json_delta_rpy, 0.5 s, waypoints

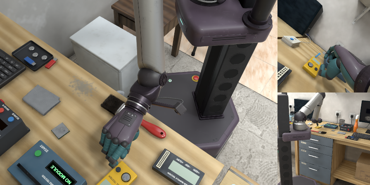R 399 517 62, 33 47 -82, 47 68 57, 13, tips 17 28 107, 17 67 108, 6 43 74, -10 40 66, -22 39 59. Camera 380 781 719, -7 -58 -81, -99 11 1

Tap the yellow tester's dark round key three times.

{"arm": {"position": {"x": 0.4, "y": -0.8, "z": -1.6}, "rotation": {"roll": -0.1, "pitch": 0.0, "yaw": 0.0}, "grip": 0.11, "thumb": {"thumb_x": 23.5, "thumb_y": 13.5, "thumb_z": 1.5}, "index": {"index_x": -1.5, "index_y": 20.0, "index_z": 6.0}, "middle": {"middle_x": -1.0, "middle_y": 4.0, "middle_z": 17.0}, "ring": {"ring_x": 0.0, "ring_y": 0.0, "ring_z": 9.0}, "little": {"little_x": 0.6, "little_y": -1.0, "little_z": 2.5}}}
